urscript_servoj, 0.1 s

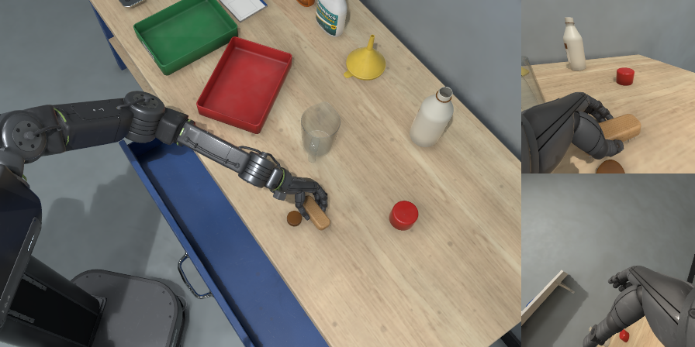R joints 28 23 -3 120 -117 50 -102, 547 -118 1344, 19 98 11, 98 -19 0, 81, tips 13 -10 103, 18 89 104, 3 89 105, -11 90 102, -24 88 86. L joints 31 43 -42 71 28 -31 87, 643 334 932, 41 -48 -78, -73 -68 3, 31, tips 13 -16 105, 17 -60 105, 4 -59 105, -10 -56 102, -23 -69 92. Torso joints 875. Camera 639 -150 2159, -11 41 -90, 98 20 -3
servoj([0.4815, 0.3961, -0.0444, 2.0909, -2.0422, 0.8735, -1.7816]) # right
rq_move(0) # right
set_thumb([0.013, -0.010, 0.103]) # right
set_index([0.018, 0.089, 0.104]) # right
set_middle([0.003, 0.089, 0.105]) # right
set_ring([-0.011, 0.090, 0.102]) # right
set_little([-0.024, 0.088, 0.086]) # right
servoj([0.5420, 0.7500, -0.7268, 1.2440, 0.4906, -0.5478, 1.5190]) # left
rq_move(157) # left
set_thumb([0.013, -0.016, 0.105]) # left
set_index([0.017, -0.060, 0.105]) # left
set_middle([0.004, -0.059, 0.105]) # left
set_ring([-0.010, -0.056, 0.102]) # left
set_little([-0.023, -0.069, 0.092]) # left
set_torso([0.875])

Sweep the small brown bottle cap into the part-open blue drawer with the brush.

servoj([0.4489, 0.7527, -0.6753, 1.3799, 0.3692, -0.6136, 1.6184]) # left
rq_move(204) # left
set_thumb([0.014, -0.040, 0.098]) # left
set_index([0.017, -0.046, 0.101]) # left
set_middle([0.003, -0.053, 0.104]) # left
set_ring([-0.010, -0.051, 0.101]) # left
